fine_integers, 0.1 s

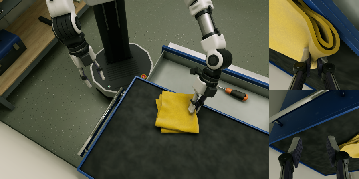R 646 -176 1113, 36 12 -92, -31 95 0, 42. L 828 162 996, 37 -41 -83, 16 91 -38, 9. Camera 1087 -117 1766, -47 9 -88, 28 96 -5
64645,-17649,111278,-4292,27214,867,4240,82750,16198,99619,1071,26707,-5741,913

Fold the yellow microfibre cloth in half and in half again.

64651,-17663,111273,-4290,27210,882,4240,83754,15782,99591,946,26113,-5746,594
